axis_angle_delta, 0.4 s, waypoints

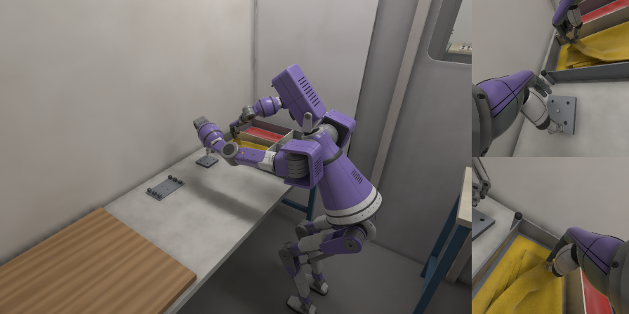R 675 -162 889, 1 0 -100, 99 -13 1, 0, tips 16 41 123, 17 54 124, 7 45 63, -10 43 56. L 700 67 904, -6 8 -99, -58 81 10, 70, tips 15 -4 125, 21 -89 125, 4 -89 125, -13 -90 122. Base. Camera -335 1154 1760, 52 -68 -52, -80 -60 -2

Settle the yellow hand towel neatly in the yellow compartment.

right position: -1.1 -1.6 2.0; rotation: 0.14 0.29 0.95 1.8; thumb: 0.1 0.9 -0.4; index: 0.2 -0.9 -0.4; middle: 0.0 -0.1 0.0; ring: 0.0 0.0 0.0
left gripper: 7.0; thumb: 0.0 0.0 0.0; index: 0.0 0.0 0.0; middle: 0.0 0.0 0.0; ring: 0.0 0.0 0.0
base: 0.0 0.0 0.0
